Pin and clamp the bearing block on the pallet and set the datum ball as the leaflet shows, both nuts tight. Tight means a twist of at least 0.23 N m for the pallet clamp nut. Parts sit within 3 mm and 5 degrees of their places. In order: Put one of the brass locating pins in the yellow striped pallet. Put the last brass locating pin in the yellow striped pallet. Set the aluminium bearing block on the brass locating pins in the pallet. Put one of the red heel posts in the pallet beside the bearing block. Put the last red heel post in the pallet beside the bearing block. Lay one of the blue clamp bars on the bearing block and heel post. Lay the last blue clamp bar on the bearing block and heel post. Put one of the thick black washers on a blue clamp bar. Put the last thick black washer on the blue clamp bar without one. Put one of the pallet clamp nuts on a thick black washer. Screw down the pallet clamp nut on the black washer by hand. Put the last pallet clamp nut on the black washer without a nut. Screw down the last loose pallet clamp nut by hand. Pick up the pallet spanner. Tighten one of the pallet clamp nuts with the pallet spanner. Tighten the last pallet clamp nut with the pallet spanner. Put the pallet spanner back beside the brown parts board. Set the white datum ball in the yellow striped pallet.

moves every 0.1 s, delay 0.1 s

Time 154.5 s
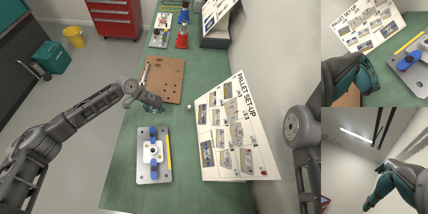C560 R549477343487538592505408538096t515488623i521606624m504606625r487607622e582567278 L491655330500600498400500502004t518468607i519440608m507457565r490458558e398608275 E506560

L497495451498495499500
L497494457498495500500
L497500469498497500500
L498507481498498500500
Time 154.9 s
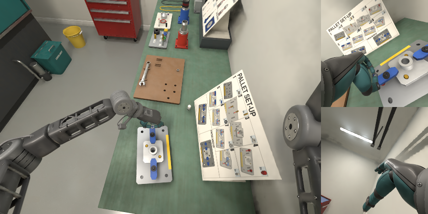C560 R549477343487538592505408538096t515488623i521606624m504606625r487607622e582567278 L489654311501600495400500494004t518468607i519440608m507457565r490458558e388608268 E506560

L500507491
hold
hold
hold
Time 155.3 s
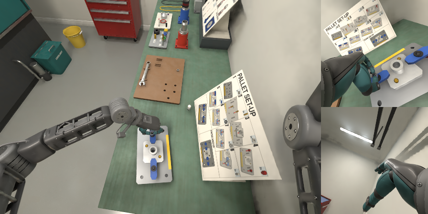C560 R549477343487538592505408538096t515488623i521606624m504606625r487607622e582567278 L489656307501600494400500493004t518468607i519440608m507457565r490458558e387609267 E506560

hold
L500500500500500503500
L501500501500500506500
L502500501500500508500
L502500501500500508500
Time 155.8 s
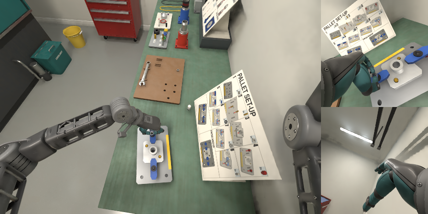C560 R549477343487538592505408538096t515488623i521606624m504606625r487607622e582567278 L489656308495600494400495493004t518468607i519440608m507457565r490458558e390608269 E506560

L501501501
L500502501
L499503500
L500503500
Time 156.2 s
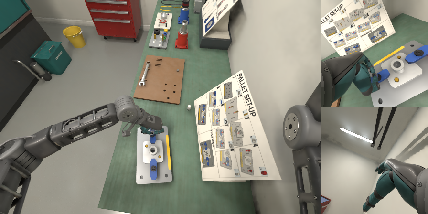C560 R549477343487538592505408538096t515488623i521606624m504606625r487607622e582567278 L489656308490599494401489493004t518468607i519440608m507457565r490458558e391608270 E506560

L500504500
L500503500
L500502499t499497498i500505498m500499499r500499499
L500500500
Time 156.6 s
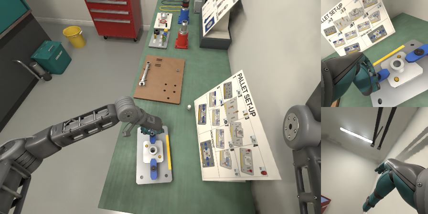C560 R549477343487538592505408538096t515488623i521606624m504606625r487607622e582567278 L490657308490599494401489493005t518468607i518440608m507456564r490457557e391608270 E506560

hold
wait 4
L500500500500507500500t500494497i501508497r500500501
L500500499500515500500t500491495i502510495
L500500499500519500500t500490495r500500499
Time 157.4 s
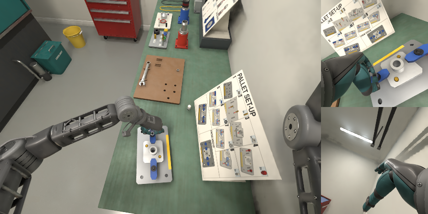C560 R549477343487538592505408538096t515488623i521606624m504606625r487607622e582567278 L490657308490599495401490500005t518468607i518440608m507456564r490457557e393608271 E506560

L500500499500519500500i502511494m500499499
L500500499500518500500
L500500499500517500500t500492496i501508496m500500499
L500500500500511501500t500497499i500503499m500501500
